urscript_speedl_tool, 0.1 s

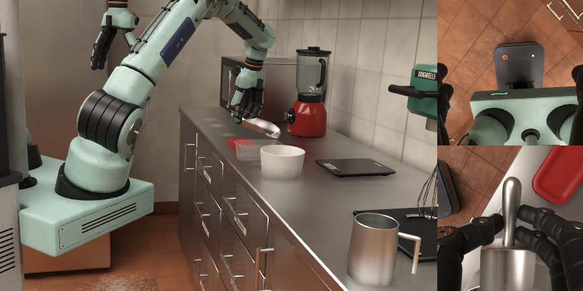R 97 301 1630, -13 98 17, 74 -2 67, 11, tips 0 -18 176, 15 17 178, -15 15 178. L -309 132 1526, 0 100 0, 85 0 -53, 152, tips 0 92 177, 15 -91 178, -15 -91 178. Camera 447, 1 24 97, 100 -4 0

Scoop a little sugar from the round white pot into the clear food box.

speedl(in_tool([0.147, 0.053, 0.027, -0.04, 0.08, -0.01]), a=5) # right
rq_move(255) # right
set_thumb([0.000, 0.000, 0.000]) # right
set_index([0.000, 0.000, 0.000]) # right
set_middle([0.000, 0.000, 0.000]) # right
speedl(in_tool([0.000, 0.000, 0.000, 0.00, 0.00, 0.00]), a=5) # left
rq_move(0) # left
set_thumb([0.000, 0.000, 0.000]) # left
set_index([0.000, 0.000, 0.000]) # left
set_middle([0.000, 0.000, 0.000]) # left
